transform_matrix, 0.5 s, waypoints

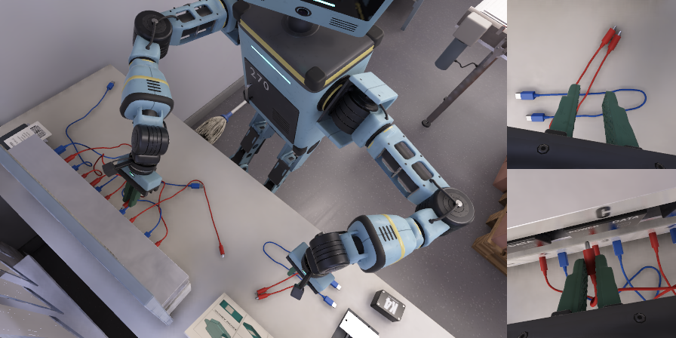R 623 43 173, 47 10 -87, 20 -98 0, 11. L 386 479 150, 10 0 -100, 0 -100 0, 27. Base. Camera 685 452 1008, -42 -30 -86, -76 63 15
right matrix: 0.857 0.201 0.474 0.623 0.176 -0.980 0.097 0.043 0.484 0.000 -0.875 0.173; gripper: 0.011
left matrix: 0.995 -0.003 0.098 0.386 -0.003 -1.000 -0.002 0.479 0.098 0.002 -0.995 0.150; gripper: 0.027
base: 0.000 0.000 0.000

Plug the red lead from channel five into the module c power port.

right matrix: 0.858 0.202 0.472 0.636 0.177 -0.979 0.097 0.043 0.482 0.001 -0.876 0.174; gripper: 0.000
left matrix: 0.995 -0.003 0.099 0.386 -0.002 -1.000 -0.003 0.479 0.099 0.002 -0.995 0.150
